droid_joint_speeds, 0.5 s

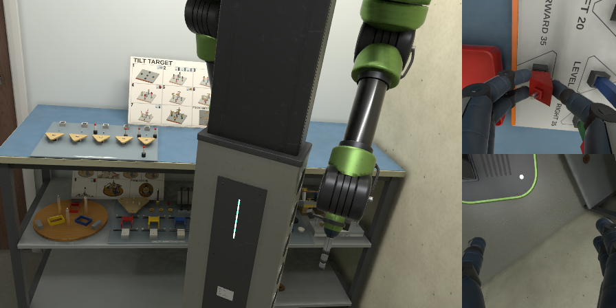R joints 0 -47 123 0 -104 0, 129 -221 758, 21 0 -98, 98 0 21, 126, tips 0 -75 146, 12 74 147, -12 74 147. L joints -15 14 99 -27 -83 -139, 584 134 917, 0 -1 -100, 87 49 0, 19, tips 0 19 145, 12 -17 146, -12 -17 146. Torso joints 653. Base. Camera -948 -214 1509, 86 28 -42, 36 -93 12

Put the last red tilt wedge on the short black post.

[0.00, 0.00, 0.00, 0.00, 0.00, 0.00, 0.00, 0.000, 0.000, 0.000, 0.000, 0.000, 0.000, 0.000, 0.000, 0.000, 0.00, 0.00, 0.01, 0.00, -0.01, 0.00, 0.78, 0.000, 0.031, 0.007, 0.000, -0.027, 0.006, 0.000, -0.030, 0.008, 0.000, 0.000, 0.000, 0.000]
